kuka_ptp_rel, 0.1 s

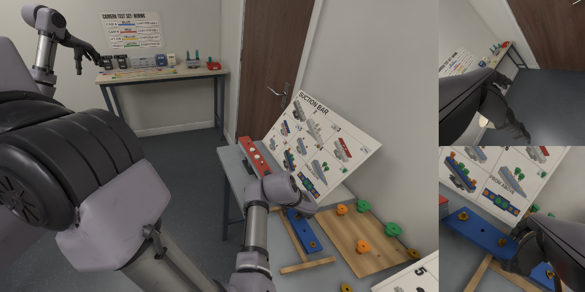R joints -11 35 107 2 -73 70, 417 -507 26, 7 5 -100, 57 -82 0, 44, tips 15 17 124, 23 76 125, 5 76 125, -12 40 58, -27 38 53. L joints 48 28 98 29 -108 4, 593 426 346, 0 0 -100, -100 0 0, 96, tips 15 12 123, 26 -105 124, 5 -106 125, -16 -106 122, -40 -102 103. Torso joints 516. Base. Camera -51 -409 623, 74 27 -62, 35 -94 1

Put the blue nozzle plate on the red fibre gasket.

R: PTP_REL {A1 -0.48, A2 0.65, A3 0.33, A4 0.39, A5 0.09, A6 0.49}
R: GRIP(28.8)
R: SET_thumb({thumb_x 0.3, thumb_y -2.1, thumb_z 1.0})
R: SET_index({index_x 0.0, index_y 1.1, index_z 1.0})
R: SET_middle({middle_x 0.0, middle_y 1.0, middle_z 1.1})
L: PTP_REL {A1 0.05, A2 -0.03, A3 -0.07, A4 -0.04, A5 0.02, A6 -0.04}
